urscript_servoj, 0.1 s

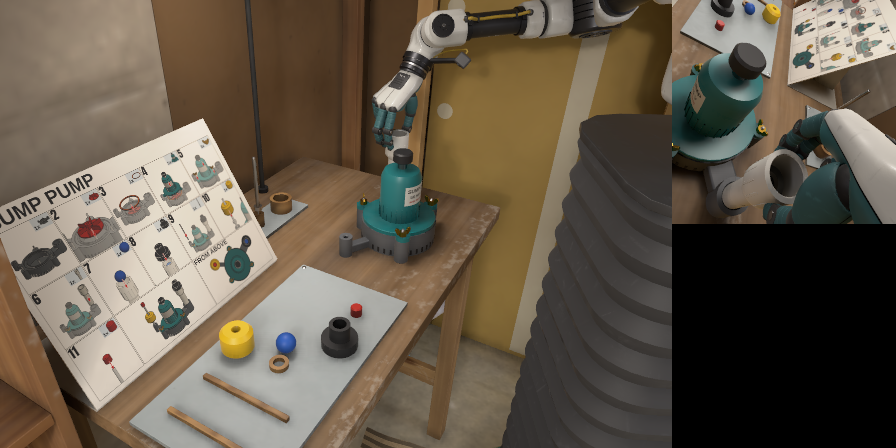R joints -9 68 103 90 -57 -43, 390 -429 967, 0 0 -100, 69 73 -1, 38, tips 12 21 124, 24 75 125, 6 73 124, -10 40 61, -21 40 55. Torso joints 462. Base. Camera 441 643 1410, 6 -85 -52, -100 -7 0
servoj([-0.1627, 1.1829, 1.7914, 1.5753, -0.9893, -0.7537])
rq_move(154)
set_thumb([0.012, 0.021, 0.124])
set_index([0.024, 0.075, 0.125])
set_middle([0.006, 0.073, 0.124])
set_ring([-0.010, 0.040, 0.061])
set_little([-0.021, 0.040, 0.055])
set_torso([0.462])
set_base([0.000, 0.000, 0.0000])

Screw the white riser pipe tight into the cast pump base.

servoj([-0.3388, 1.3043, 1.8924, 1.4631, -0.7201, -0.4269])
rq_move(191)
set_thumb([0.014, 0.029, 0.122])
set_index([0.023, 0.070, 0.124])
set_middle([0.007, 0.069, 0.123])
set_ring([-0.010, 0.040, 0.062])
set_little([-0.021, 0.040, 0.056])
set_base([0.000, 0.000, -0.0001])
